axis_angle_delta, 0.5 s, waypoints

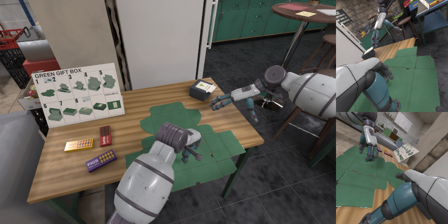R 788 -297 883, 4 9 -99, 41 90 10, 119, tips 77 -38 131, 36 163 134, 6 174 137. L 650 -7 839, 1 -1 -100, -66 75 -2, 69, tips 22 -13 153, 30 -102 155, 6 -103 154. Base. Camera 243 205 1505, 71 -20 -68, -28 -96 -1

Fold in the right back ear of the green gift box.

right position: -0.4 -2.7 -4.1; rotation: 0.12 -0.06 0.99 9.1; thumb: 2.8 0.4 -1.7; index: 0.1 1.0 -0.9; middle: 0.0 1.1 -0.7
left position: -0.1 0.0 -3.4; gripper: 5.1; thumb: 0.0 -1.3 -0.1; index: 0.0 0.9 -0.1; middle: 0.0 0.7 -0.1
base: 0.0 0.0 0.0
